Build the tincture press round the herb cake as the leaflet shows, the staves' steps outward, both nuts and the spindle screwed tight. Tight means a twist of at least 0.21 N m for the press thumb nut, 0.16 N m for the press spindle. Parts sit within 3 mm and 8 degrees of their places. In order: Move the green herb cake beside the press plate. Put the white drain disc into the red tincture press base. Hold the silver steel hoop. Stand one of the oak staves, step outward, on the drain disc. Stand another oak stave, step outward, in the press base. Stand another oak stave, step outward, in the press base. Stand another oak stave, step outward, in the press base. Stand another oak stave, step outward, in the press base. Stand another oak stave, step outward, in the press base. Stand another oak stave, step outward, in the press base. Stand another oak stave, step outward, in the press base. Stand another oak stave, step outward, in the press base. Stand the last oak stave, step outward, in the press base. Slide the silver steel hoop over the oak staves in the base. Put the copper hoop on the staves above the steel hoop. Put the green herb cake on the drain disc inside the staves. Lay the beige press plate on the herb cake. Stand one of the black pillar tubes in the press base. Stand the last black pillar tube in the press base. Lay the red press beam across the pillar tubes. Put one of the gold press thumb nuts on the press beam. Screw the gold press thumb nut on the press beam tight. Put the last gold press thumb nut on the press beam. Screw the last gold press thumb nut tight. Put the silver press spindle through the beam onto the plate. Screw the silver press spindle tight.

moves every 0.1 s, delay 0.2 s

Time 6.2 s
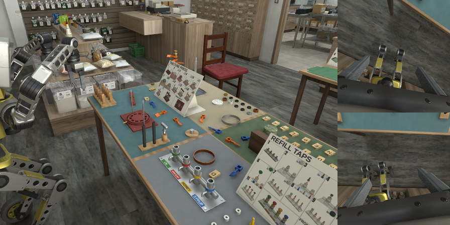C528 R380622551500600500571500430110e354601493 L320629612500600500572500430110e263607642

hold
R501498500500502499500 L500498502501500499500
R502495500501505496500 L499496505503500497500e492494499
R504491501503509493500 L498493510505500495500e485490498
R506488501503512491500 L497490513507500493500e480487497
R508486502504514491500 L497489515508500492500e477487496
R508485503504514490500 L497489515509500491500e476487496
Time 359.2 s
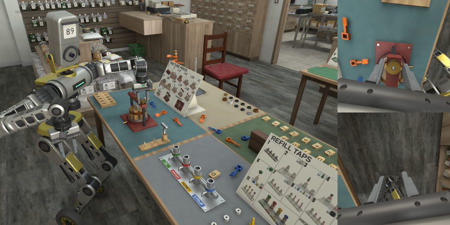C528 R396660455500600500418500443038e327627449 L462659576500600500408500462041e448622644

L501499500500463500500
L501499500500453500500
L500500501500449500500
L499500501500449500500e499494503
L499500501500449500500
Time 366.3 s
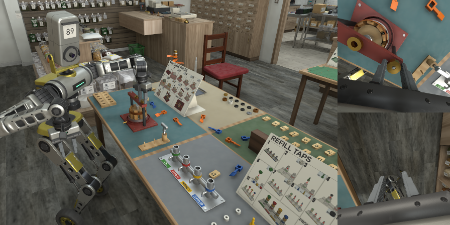C528 R396660455500600500418500443038e327627449 L462659576500600500570500428031e447618645

L500501500500552500500
L500501500500552500500
L500501500500551500500
L500501500500551500500
L500501500500552500500
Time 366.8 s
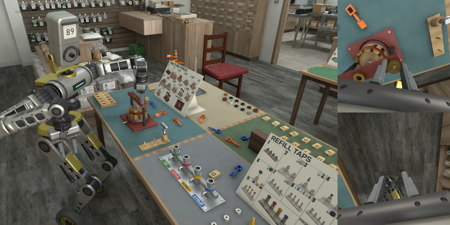C528 R396660455500600500418500443038e327627449 L462659576500600500483500402031e448620645

L500501500500552500500
L500501500500545500500e500500501
L500501500500534500500
L500501500500521500500
L500501500500510500500
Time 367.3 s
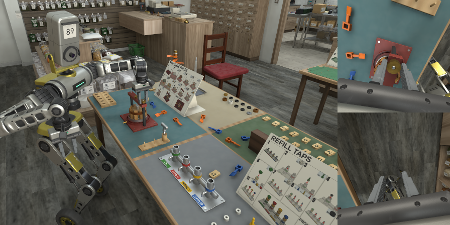C528 R396660455500600500418500443038e327627449 L462659576500600500413500450031e448621644

hold
hold
L500501500500499500515
L500501500500499500509
hold
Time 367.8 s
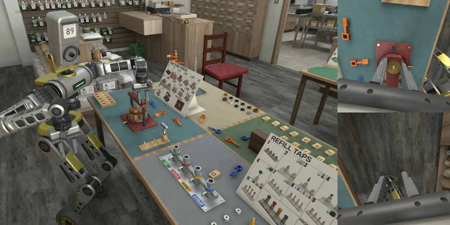C528 R396660455500600500418500443038e327627449 L462659576500600500407500463031e448621644

L500500500500500500500
L500499500500498500500
L500499500500488500500
L500500500500476500500
L500500499500464500500
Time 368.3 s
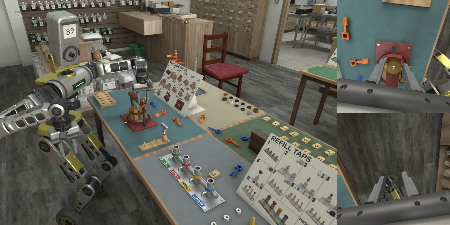C528 R396660455500600500418500443038e327627449 L462660576500600500409500459040e448621645

L500500499500454500500
L500500500500449500500
L500500501500449500500
L500500501500449500500
L500500500500448500500e499494502
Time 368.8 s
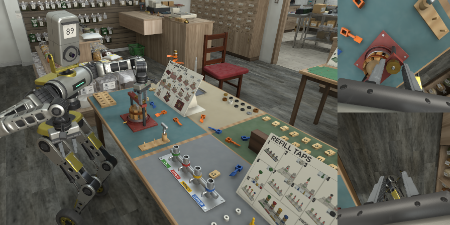C528 R396660455500600500418500443038e327627449 L462660576500600500461500408040e448621644

L500500500500448500500
L500500500500449500500
L500501500500449500500
L500500500500448500500
L500500500500448500500
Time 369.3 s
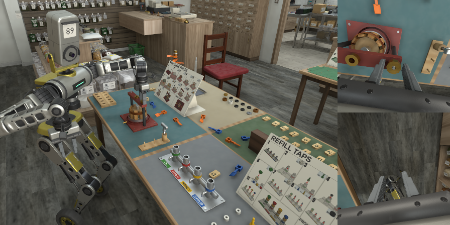C528 R396660455500600500418500443038e327627449 L462660576500600500552500414040e448619645

L500499500500449500500
L501499500500449500500
L501500500500449499500e499493501
L500500500500448499500
L500500500500448500500
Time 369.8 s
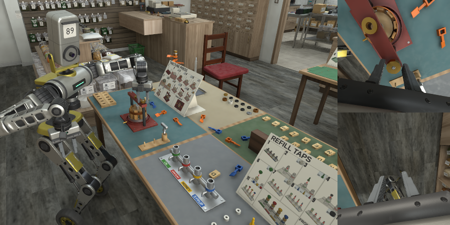C528 R396660455500600500418500443038e327627449 L462660576500600500600500491040e448618645

L500500500500449500500
L500500500500449500500
L500500500500449500500
L500500500500448500500
L500500500500448500500e498493501
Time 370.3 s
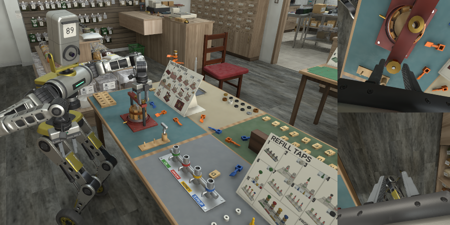C528 R396660455500600500418500443038e327626449 L462660576500600500566500576040e447615645

L499500500500449500500
L500499500500449500500
L500500499500448500500
L500500499500448500500
L500500500500449500500
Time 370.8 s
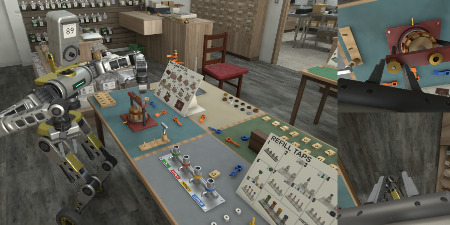C528 R396660455500600500418500443038e327627449 L462659576500600500477500597040e446612646

L500501500500449500500
L500501500500450500500e498492500
L500500499500460500500
L500499500500472500500
L500500500500485500500
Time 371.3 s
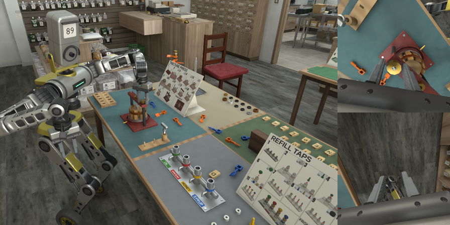C528 R396660455500600500418500443038e327627449 L462660576500600500409500541040e446610646

hold
L500500500
hold
L500500500500501500496
hold
L500500500500500500496
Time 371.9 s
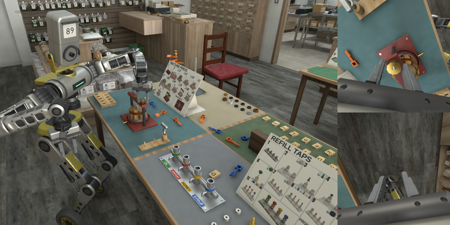C528 R396660455500600500418500443038e327627449 L462660575500600500403500523040e445609646

hold
L500500500500500500496
hold
hold
hold
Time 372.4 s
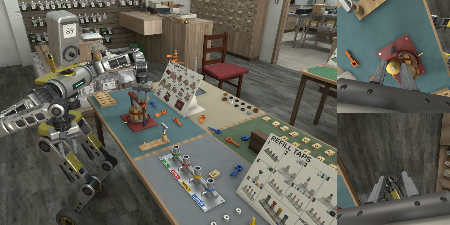C528 R396660455500600500418500443038e327627449 L462660575500600500403500524031e445609646

L501500500500506500496
L501500500500518500500
L501500500500532500500
L501500500500545500500
L501500500500552500500
L501500500500555500500
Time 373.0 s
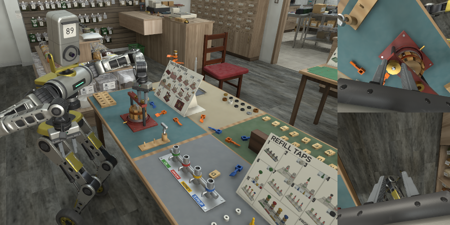C528 R395660455500600500418500443038e327627449 L462660576500600500416500554031e446610646

L501500500500555500500
L502500500500555500500
L502500500500555500500
L502500500499555499500e500502500
L502500500499555499500
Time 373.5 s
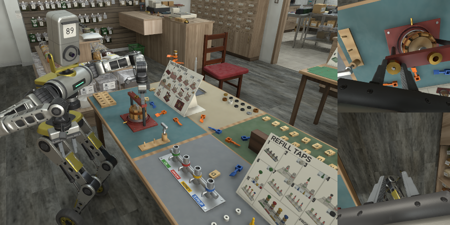C528 R395660455500600500418500443038e327627449 L462660576499600500499500600031e447613645

L502500499500556500500
L502500499500556500500
L501500498499555500500
L501500498499555500500
L501500498499555500500
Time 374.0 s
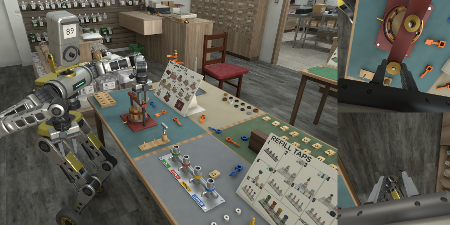C528 R396660455500600500418500443038e327627449 L462660576500600501584500554031e447615645

L501500498499555500500
L500500498499555500500e500501500
L500500498499556500500
L500500499499556500500
L500500499500555500500
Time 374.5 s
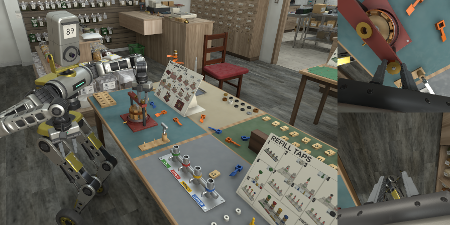C528 R396660455500600500418500443038e327627449 L462660576500600501591500460031e447618645

L500500499500555500500
L500500499500548500500
L500500499500537501500
L499500499500523501500
L499500499500510500500
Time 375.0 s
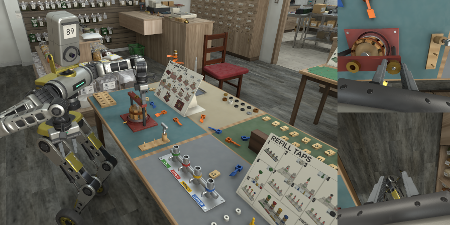C528 R396660455500600500418500443038e327627449 L462660576500600500522500402031e448620645

hold
hold
L500500500500509500500
L500500500500520500500
L500500500500531500500
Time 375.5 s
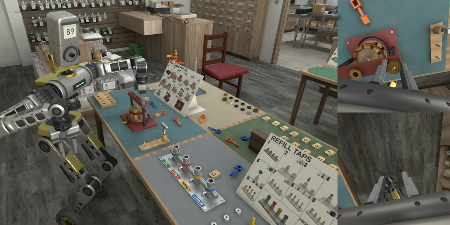C528 R396660455500600500418500443038e327627449 L462660576500600500506500400031e448620645

L500500499500538500500e500499500
L500500500500542500500
L499500500500543500500
L499500500500543500500
L499500500500541500500
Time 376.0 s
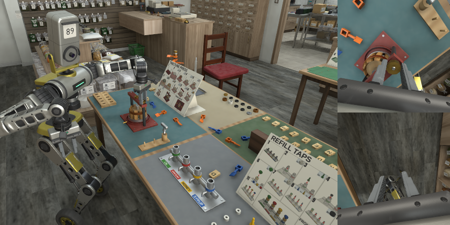C528 R396660455500600500418500443038e327627449 L462660576500600500446500416031e448620645

L499500500500533500500
L500500500500524500500
L500500500500513500500
hold
hold
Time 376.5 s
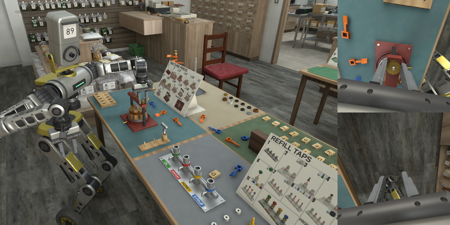C528 R396660455500600500418500443038e327627449 L462660576500600500408500461031e448622644

L500500500500500500514
L500500500500500500510
L500500500500498500500
L500500500500488500500
L500500501500476500500
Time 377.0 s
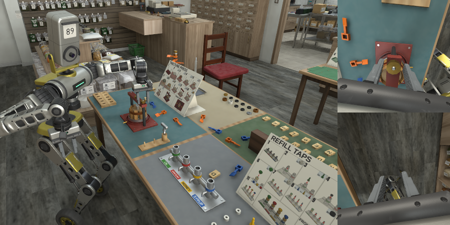C528 R396660455500600500418500443038e327627449 L462660576500600500407500462045e448622644

L500500501500463500500
L500500500500454500500
L500500500500450500500e499494501
L500500500500449500500
L500500500500448500500
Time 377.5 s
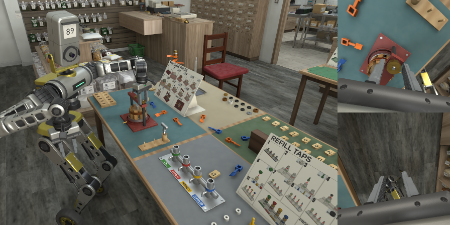C528 R396660455500600500418500443038e327627449 L462660576500600500445500417041e448622645

L500500500500448501500
L500500500500449500500
L500499500500449500500
L500499500500449500500
L500500500500448500500
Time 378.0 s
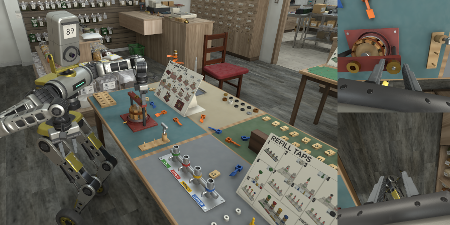C528 R396660455500600500418500443038e327627449 L462660576500600500535500406041e448620645

L500501500500448500500e499494502
L500500500500449500500
L500499500500449499500
L499500500500448500500
L500500500500448500500
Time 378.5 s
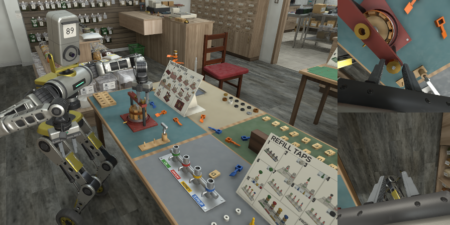C528 R396660455500600500418500443038e327627449 L462660576500600500596500473041e447617645

L500500500500449500500
L500500500500449500500
L500500500500449500500
L500500500500448500500e498493501
L500500500500448500500
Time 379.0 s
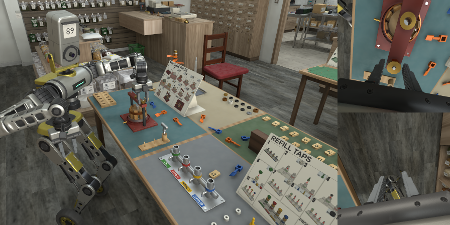C528 R396660455500600500418500443038e327627449 L462660576500600500579500562041e447616645

L500499500500449500500
L500499500500449500500
L500500500500448500500
L500500500500448500500
L500500500501449500500
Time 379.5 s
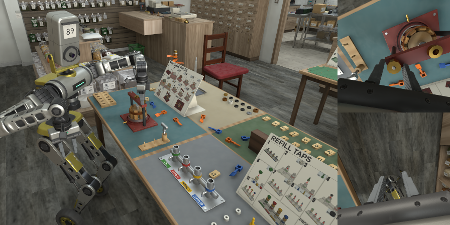C528 R396660455500600500418500443038e327627449 L462660576500600500496500600041e446613646

L500500500501449500500
L500500500500449500500
L500499500500450500500e498492501
L500499500500460500500
L500500499500472500500
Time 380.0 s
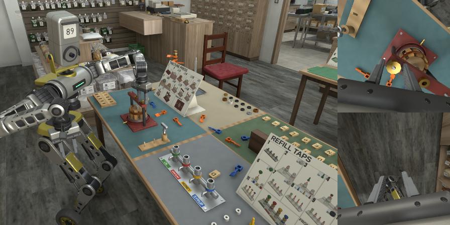C528 R396660455500600500418500443038e327627449 L462660576500600500417500556041e446611646

L500500499500485500500
L500500500
hold
hold
L500500500500500500493
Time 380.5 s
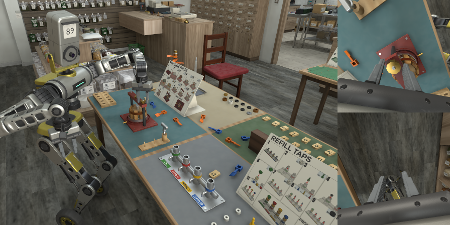C528 R396660455500600500418500443038e327627449 L462659576500600500403500523041e445609645

hold
L500500500500500500493
hold
L500500500500501500493
hold
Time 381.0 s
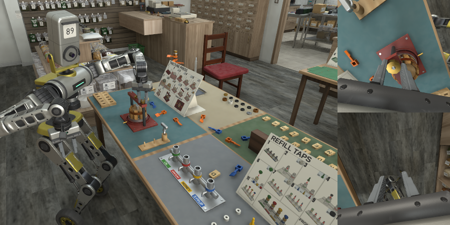C528 R396660455500600500418500443038e327627449 L462660576500600500403500523030e445609646

L500500500500505500500
L500500500500514500504
L500500500500525500500
L500500500500535500500
L501501501500541500500
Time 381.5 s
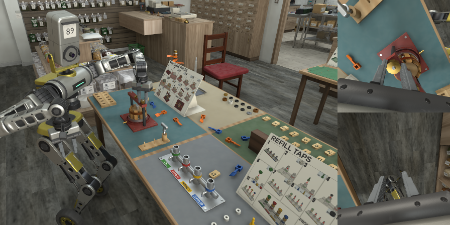C528 R396660455500600500418500443038e327627449 L462660576500600500407500537030e446609646

L501501501500543500500
L501501501500543500500
L501501501500543500500
L501501501500537500500
L501501500500528500500
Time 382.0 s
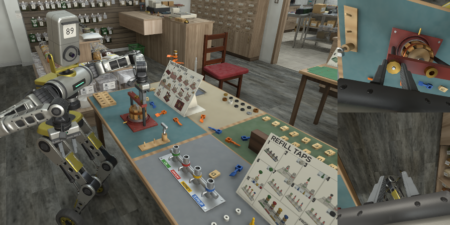C528 R395660455500600500418500443038e327627449 L462660576500600500457500590030e446612646

L501501500500517500500
L501501500500508500500
Le499497501
hold
hold
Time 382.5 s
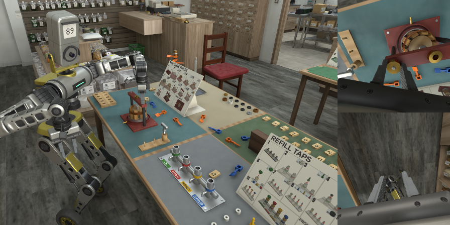C528 R396660455500600500418500443038e327627449 L462660576500600500493500600030e447614646

hold
L501501500500519500500
L501501501500535500500
L501501501500527500500
hold
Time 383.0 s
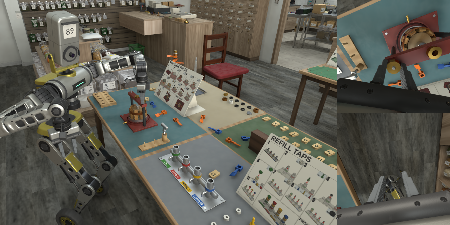C528 R395660455500600500418500443038e327627449 L462660576500600500511500599030e446613646

hold
L501501500500500500500
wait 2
L501501500500519500500
L501501500500535500500
L501501500500527500500
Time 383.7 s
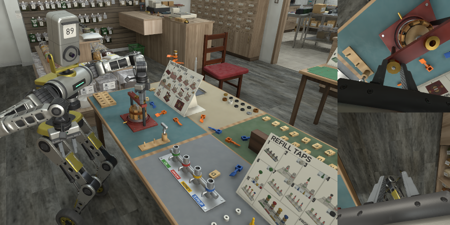C528 R396660455500600500418500443038e327627449 L462660576500600500528500596030e447614646

hold
L501501500500502500500
hold
hold
L501501499500518500500
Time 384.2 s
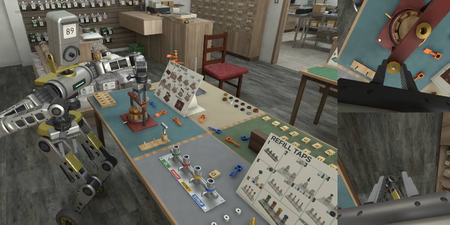C528 R396660455500600500418500443038e327627449 L462660576500600500559500581030e447615645

L501501499500535500500
L501501499499527500500
L501501499499511500500
hold
hold
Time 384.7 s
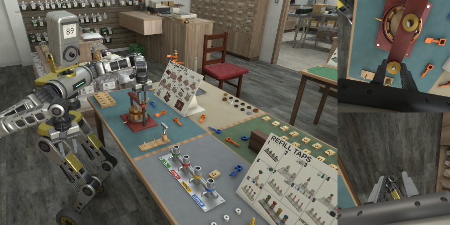C528 R396660455500600500418500443038e327627449 L462660576500600500582500558030e447616645

L501501499500518500500
L501501499500535500500
L501501499500527500500e500499500
L501501499500511500500
hold
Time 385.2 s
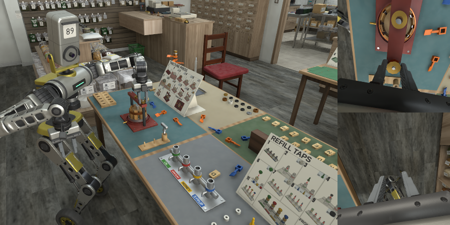C528 R396660455500600500418500443038e327627449 L462660576500600500594500534030e447617645

hold
L501500499500518500500
L501500499499535500500
L501500499499528500500
hold
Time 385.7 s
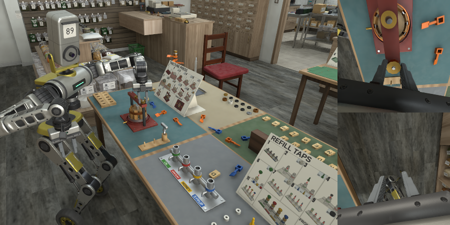C528 R396660455500600500418500443038e327627449 L462660576500600501599500515030e447616645

hold
hold
L500500499500519500500
L500500499500535500500
L500500499500528500500
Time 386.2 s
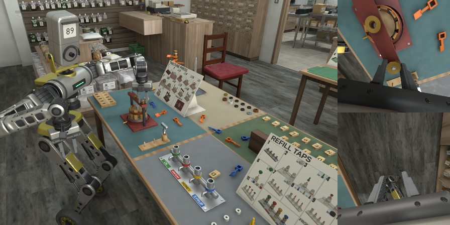C528 R396660455500600500418500443038e327627449 L462660576500600500599500490030e447617645

hold
hold
hold
L500500499500519500500
L500500500500536500500
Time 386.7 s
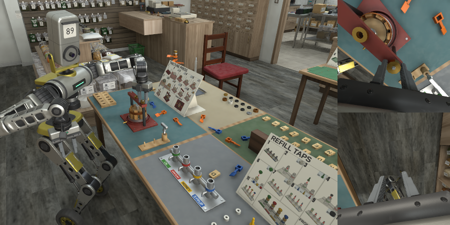C528 R396660455500600500418500443038e327627449 L462660576500600500590500457030e448618645

L500500500500528500500
hold
hold
L500500500500500500500
L500500500500503500500
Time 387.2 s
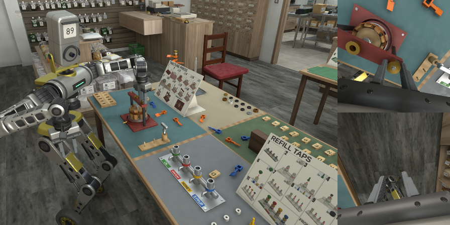C528 R396660455500600500418500443038e327627449 L462660576500600500570500429030e448619645

L500500500500519500500
L500500500500534500500
L499500500500527500500
hold
hold
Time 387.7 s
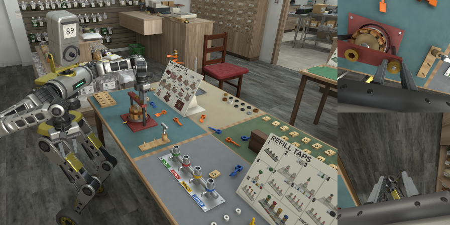C528 R396660455500600500418500443038e327627449 L462660576500600500550500413030e448619645

hold
L499500500500519500500
L499501500500536500500e500499500
L499501500500528501500
L499501500500511501500
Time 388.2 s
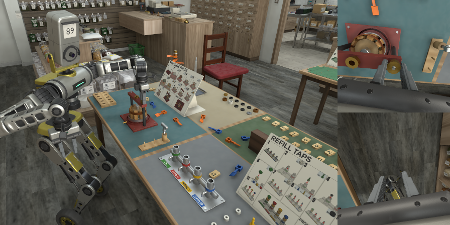C528 R396660455500600500418500443038e327627449 L462660576500600500532500405030e448620645

hold
hold
L499500500500519500500
L499500501500535500500
L499500501500528500500
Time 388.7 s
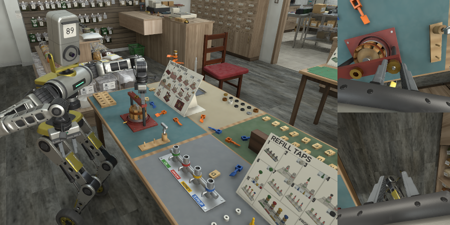C528 R396660455500600500418500443038e327627449 L462660576500600500507500400030e448620645

hold
hold
hold
L499500501500519500500
L499500501500536500500
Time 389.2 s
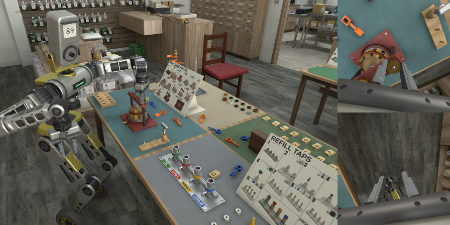C528 R396660455500600500418500443038e327627449 L462660576500600500473500404030e448620645

L499500501501528500500
L499500501501511501500
hold
hold
L499500501500519500500
